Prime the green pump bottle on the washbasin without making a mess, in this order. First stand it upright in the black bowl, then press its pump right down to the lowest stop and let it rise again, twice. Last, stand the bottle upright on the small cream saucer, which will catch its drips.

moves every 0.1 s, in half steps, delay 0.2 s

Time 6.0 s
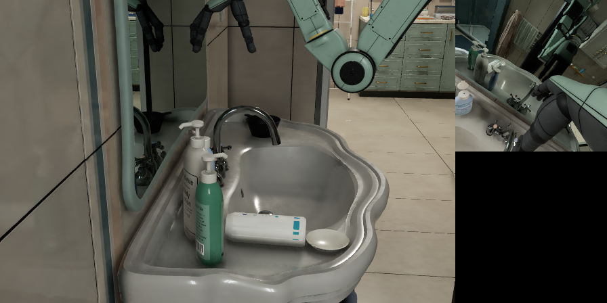C519 R503550580500600500401500511115t519487648i527625649m505626650r484626645e581562565

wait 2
Ri501500500m501500500r500488501
Ri502500500m502500500r500451492
Ri503500500m502500500r502430465
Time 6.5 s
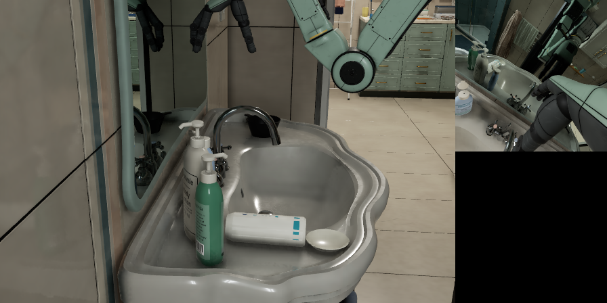C519 R503550580500600500401500511115t519487648i527625649m505626650r484626646e581562565

Rm502500500r503442438
Rr503474446
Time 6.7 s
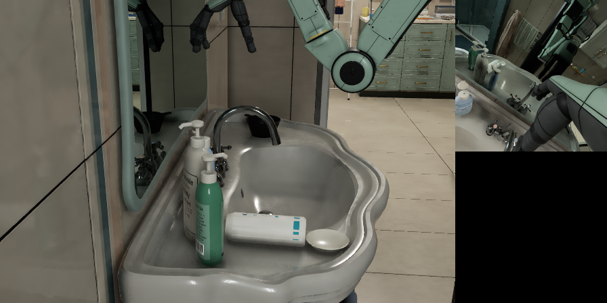C519 R503550580500600500401500511115t519487648i529625649m507626650r483590642e581562565

hold
Rr500500492
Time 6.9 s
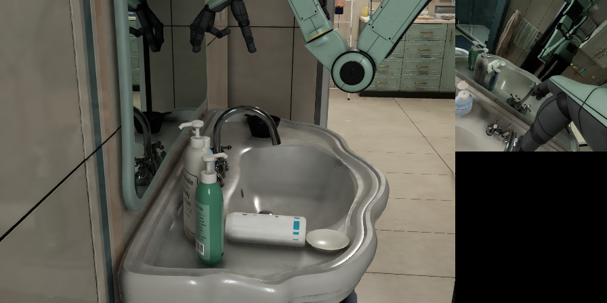C519 R503550580500600500401500511115t519487647i530625649m508626650r486549596e581562565

Ri500499500
R495508486498502500500t500504501i500495501m500496500
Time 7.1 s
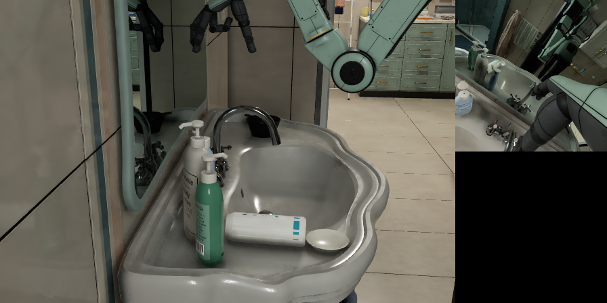C519 R503550580500600500401500511115t519487647i530625649m508626650r486548581e581562565

R489520463496506502500t500505501m500495500
R485528437492510501500t500507501i500494500m500495500
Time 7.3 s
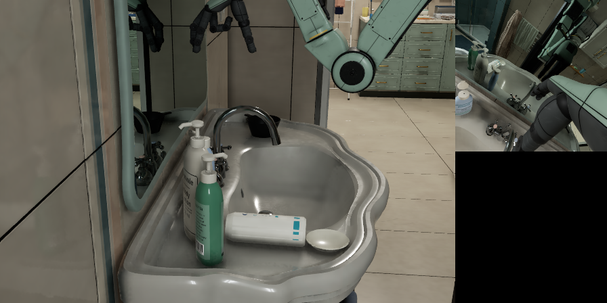C519 R503550580500600500401500512115t519487647i530624649m508626650r486548580e581562565

R483532416490512501500t500507500i500495500m500495500
R484530404490514503500i500496500m500493500
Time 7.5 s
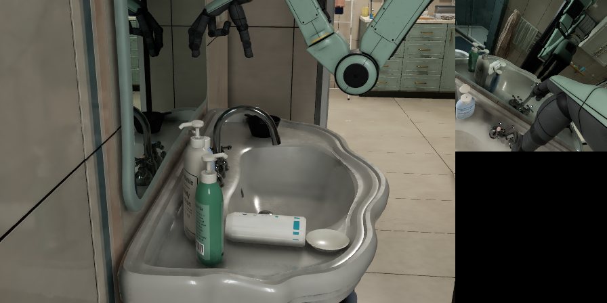C519 R501554572500600496401500516108t520492649i530619650m508621650r486548580e583564561

R488524399488514505500t500504500i500495500m500495500
R495516397488514505500t500506500i500492500m500494500
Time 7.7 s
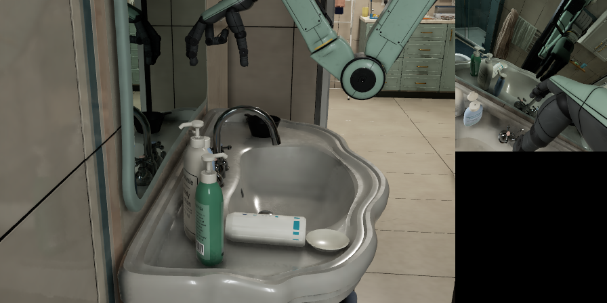C519 R499557564499600493402501520102t520496649i530616650m508618650r486548580e585564558

R497510395488514505500t500506500i500490500m500492500
R499508394488516505500t500508500i501490500m500490500
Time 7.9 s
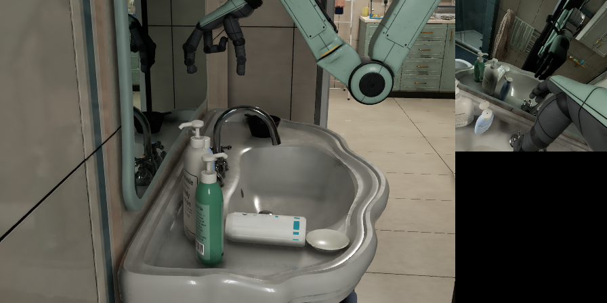C519 R498559549496599488404500527094t520499649i530611650m508614650r486548580e588567551

R501504394488516505500t500509500i500495500m500489500
R505502394488514505500t500510500i500495500m500489500
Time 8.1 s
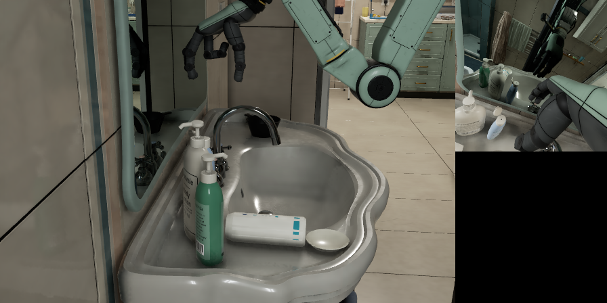C519 R498560537494598484406499533083t520504649i530604650m508607650r486548580e590567546

R507502394486514505500t500511500i500495500m500490500
R507506394486516505500t500511500i500492500m500490500
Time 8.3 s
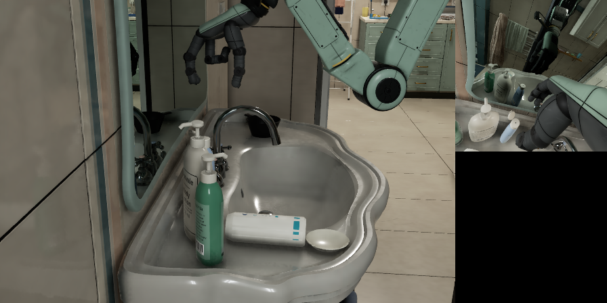C519 R498560528492598481407499537074t520509649i531603650m508602650r486548580e591567544

R507508394488516505500t500510500i500491500m500495500
R507514396487516507500t500502500i500495500m500495500
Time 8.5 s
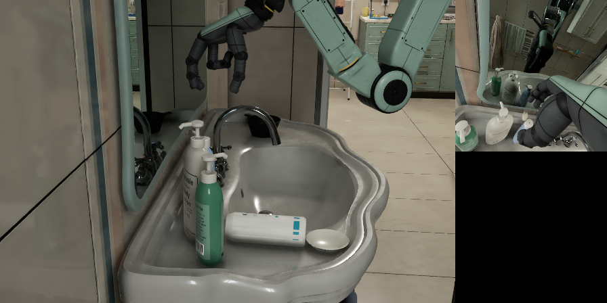C519 R499560516488596476410500543063t520515649i531599650m508596650r486548580e592568540

R506520398487516507500t500502500i500495500
R508530406487516507500i500498500m500498500
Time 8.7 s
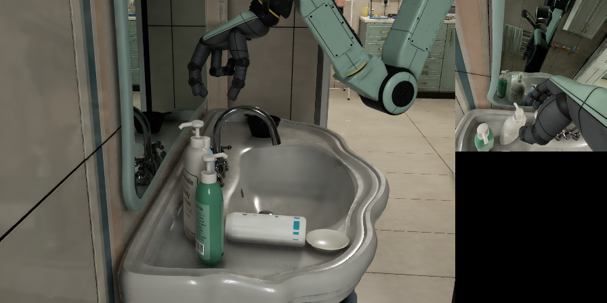C519 R500562501483595472413500550051t520522649i531592650m508591650r486548580e595568533

R504540422489516507500t500512498i500493499m500495498r500501497
R502544448492510505500t500501500i500498500m500499500r500500499
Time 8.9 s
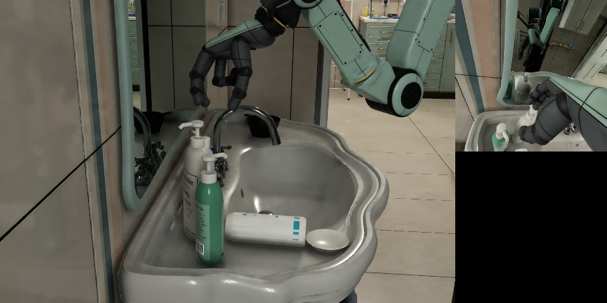C519 R500565490479593469417500556049t520522649i531590650m508589650r486548580e597568530

R498538474t500505500i500496500m500497500
R497526492t500496501i500502500m500502501
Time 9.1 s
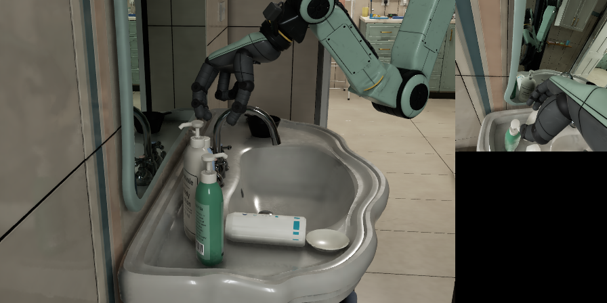C519 R501569485476592468419500559041t520527648i531587650m508587649r486549578e598568529

R498512498r500500501
R500504500i500502500
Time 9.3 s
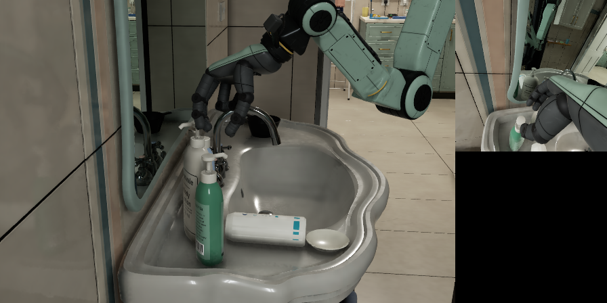C519 R500573483475591467420500559040t520527648i531586650m508586649r487548579e600568529

hold
R500500500
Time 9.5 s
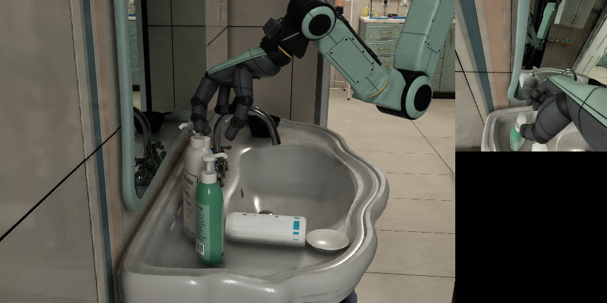C519 R500574482476591467419500559045t520524649i531588650m508588650r487548580e600569529

R500500500500502500500
hold
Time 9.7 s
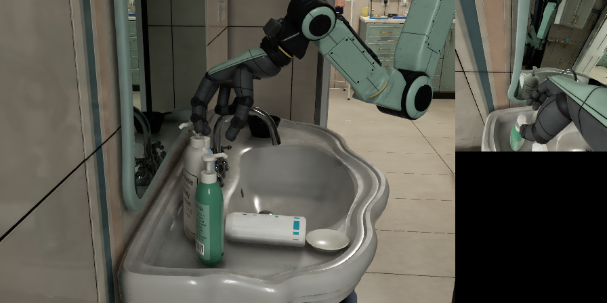C519 R500574482476591467419500559045t520524649i531589650m508588650r487548580e600569530

hold
R496512500
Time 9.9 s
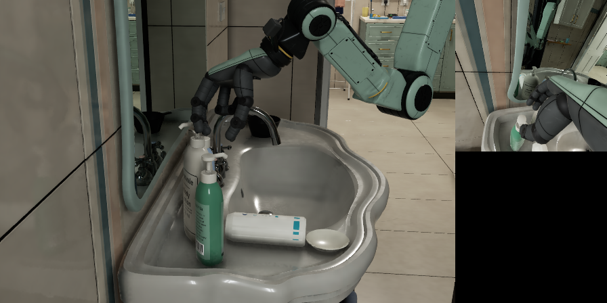C519 R500574482475591467420500560045t520524649i531589650m508588650r487548580e600569529

R492532497
R490548495
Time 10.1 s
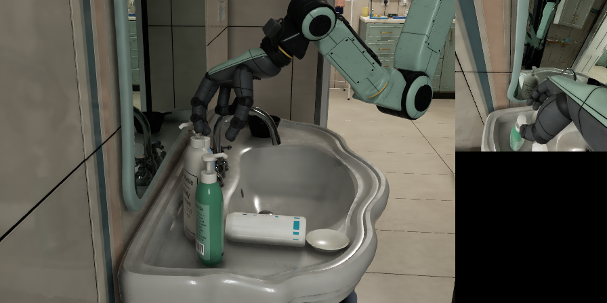C519 R500575482475591467420500560045t520524649i531589650m508588650r487548580e600569530

R489554493
R491554493
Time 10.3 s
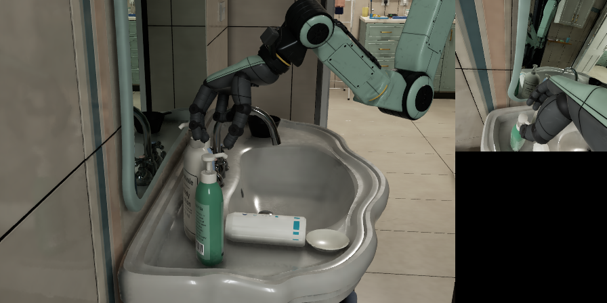C519 R499579482475591467420500560045t520524649i531589650m508588650r487548580e601569530

R493554491
R495548492
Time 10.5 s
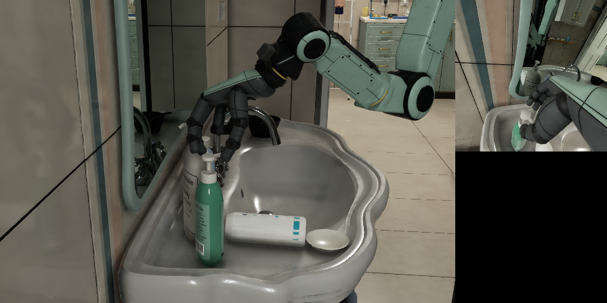C519 R497586481476591467420500560045t520524649i531589650m508588650r487548580e602570531

R497534494
R498520498
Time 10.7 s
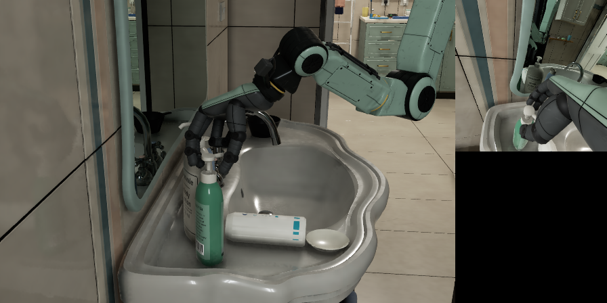C519 R497591480476591467420500560045t520524649i531589650m508588650r487548580e603570531

hold
hold
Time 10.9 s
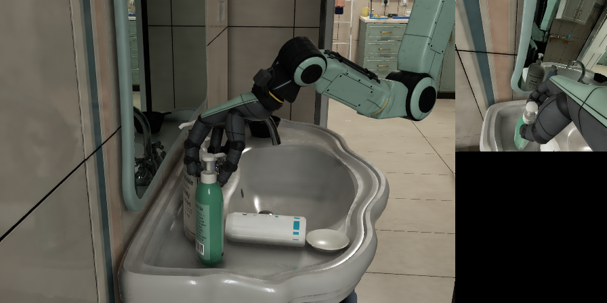C519 R496595479475591467420500560045t520524649i531589650m508588650r487548580e604570532

Rt500501500
Rt500505500i500497500m500496500
